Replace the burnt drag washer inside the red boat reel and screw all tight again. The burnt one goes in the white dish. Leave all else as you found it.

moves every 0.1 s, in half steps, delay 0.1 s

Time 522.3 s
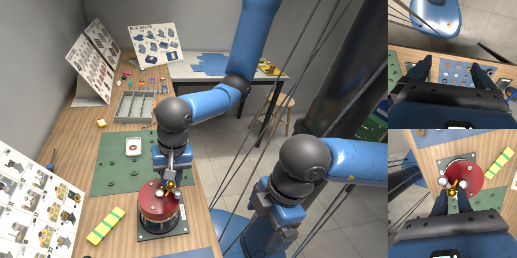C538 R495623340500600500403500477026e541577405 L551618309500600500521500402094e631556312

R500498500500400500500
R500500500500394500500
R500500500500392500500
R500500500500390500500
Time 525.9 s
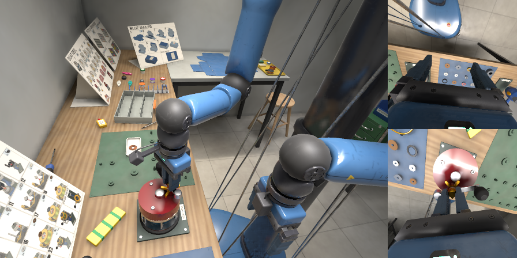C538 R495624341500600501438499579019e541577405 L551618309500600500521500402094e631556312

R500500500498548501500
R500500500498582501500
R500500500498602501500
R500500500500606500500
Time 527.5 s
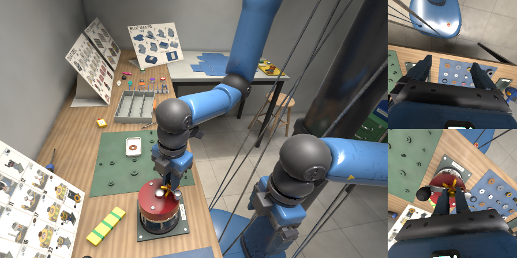C538 R496624341500600500569500427019e541577405 L551618309500600500521500402094e631556312

R499500498498608501500
R499500498500608500500
R499500498500608500500
R499500498500608500500
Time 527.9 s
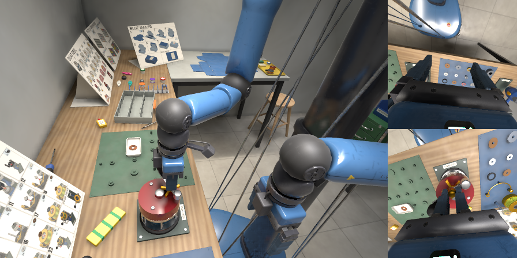C538 R496624341500600500504500400019e541577405 L551618309500600500521500402094e631556312

R499500498501608502500
R499500498501610502500
R499500498498610501500
R500500500498608501500
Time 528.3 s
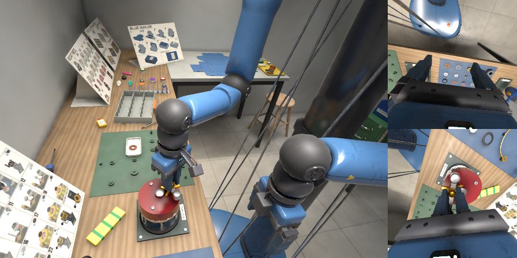C538 R496624341500600501429501429019e541577405 L551618309500600500521500402094e631556312

R500500500498594501500
R500500500500566500500
R500500500500538500500
hold
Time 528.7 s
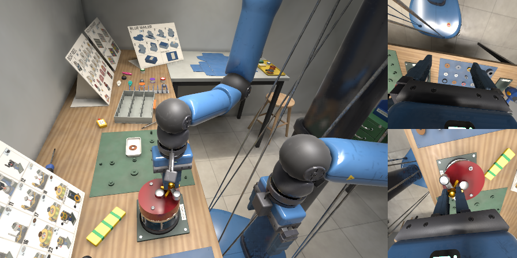C538 R495624340500600500402500480019e541577405 L551618309500600500521500402094e631556312

hold
hold
R500500500500502500514
R500500500500502500507
hold
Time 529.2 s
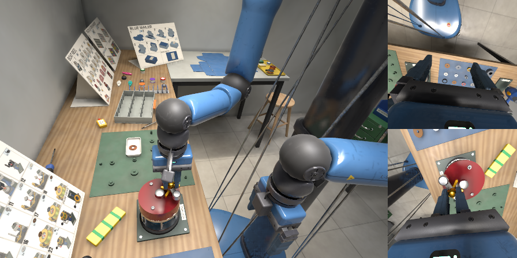C538 R495624340500600500401500484019e541577405 L551618309500600500521500402094e631556312

hold
R500494500500492500500
R500488500500478500500
R500486500500452500500
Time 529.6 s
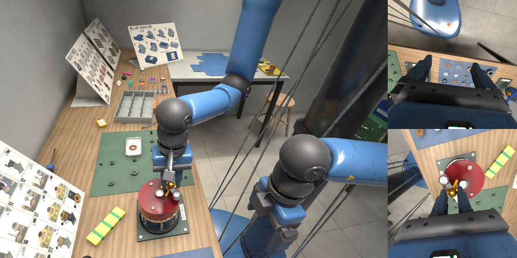C538 R495624340500600500402500479026e541577405 L551618309500600500521500402094e631556312

R500492500500422500500
R500498500500406500500
R500500500500402500500
R500504500500414500500
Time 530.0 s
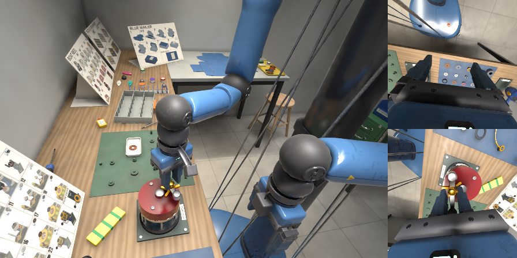C538 R495622340500600500431500428026e541577405 L551618309500600500521500402094e631556312

R500512500500440500500
R500512500500466500500
R500506500500486500500
hold
